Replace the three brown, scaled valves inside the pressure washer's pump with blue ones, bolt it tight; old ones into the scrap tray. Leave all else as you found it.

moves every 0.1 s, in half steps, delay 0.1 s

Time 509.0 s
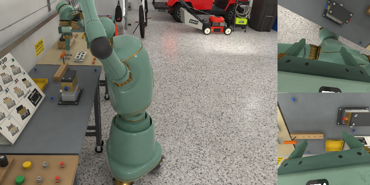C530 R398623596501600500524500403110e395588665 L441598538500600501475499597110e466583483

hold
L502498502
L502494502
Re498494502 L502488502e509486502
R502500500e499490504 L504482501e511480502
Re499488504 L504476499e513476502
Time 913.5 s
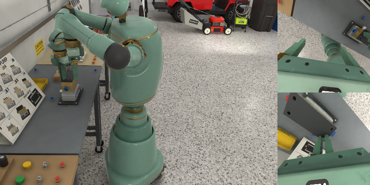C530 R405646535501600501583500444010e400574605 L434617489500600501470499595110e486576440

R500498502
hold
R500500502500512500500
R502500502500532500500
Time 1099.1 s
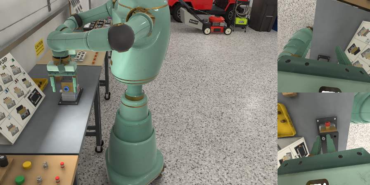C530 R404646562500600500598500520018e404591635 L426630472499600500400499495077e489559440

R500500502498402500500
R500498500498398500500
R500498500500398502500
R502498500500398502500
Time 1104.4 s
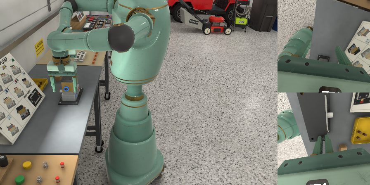C530 R404646562500600498400500490009e399567630 L426630472499600500400499495077e489559440

R502500502500544500500
R502500502500530500500
R502500500500498500500
hold
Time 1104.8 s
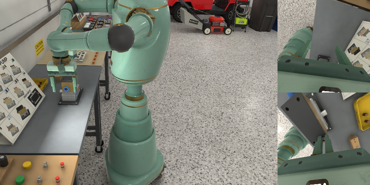C530 R404646562499600498404500528009e400569631 L426630472499600500400499495077e489559440

hold
hold
hold
R500498500500500500512
hold
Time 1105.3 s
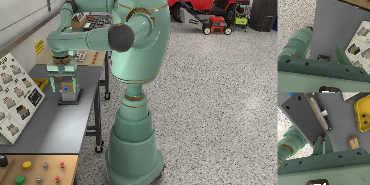C530 R404646562499600499403500522009e400569631 L426630472499600500400499495077e489559440

hold
hold
hold
R502492502
R502482502
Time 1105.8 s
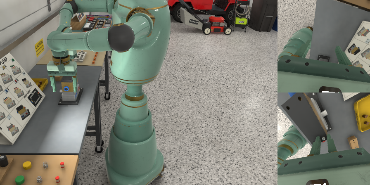C530 R404646562499600499403500522021e400569631 L426630472499600500400499495077e489559440

R494474511500498500500
R482472526500496500500
R472480544500494500500
R464492560500492500500
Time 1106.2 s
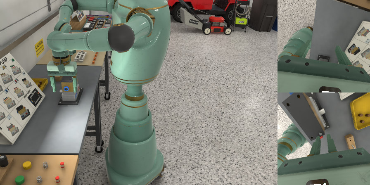C530 R401641566499600498402500520021e399565634 L426630472499600500400499495077e489559440

R458500569500490500500
R456504571502490500500
R458502569502490500500
R460500567500490500500
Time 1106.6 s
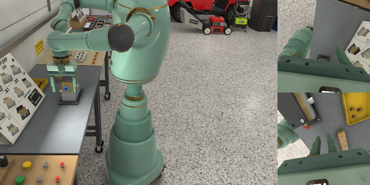C530 R392641581500600499401500513021e401563647 L426630472499600500400499495077e489559440

R461504564500492500500
R461512562502492500500
R462520560502490500500
R466528559500490500500
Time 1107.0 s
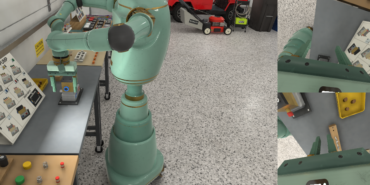C530 R383643595500600499400500506021e404562658 L426630472499600500400499495077e489559440

R468530559500492502500
R466530559500492502500
R469534553500492500500
R474538544502494500500
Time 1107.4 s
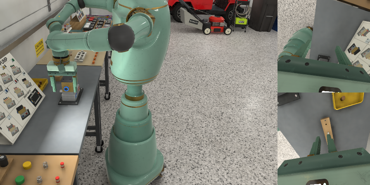C530 R376650608500600499400500499021e407565666 L426630472499600500400499495077e489559440

R483534528
R494528511
R498516502
R502506500
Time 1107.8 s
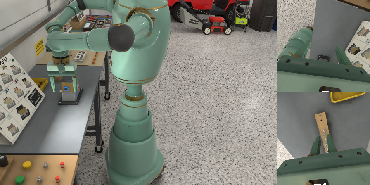C530 R373657613500600500400500497021e408569667 L426630472499600500400499495077e489559440

hold
hold
hold
R500502500
R498508500
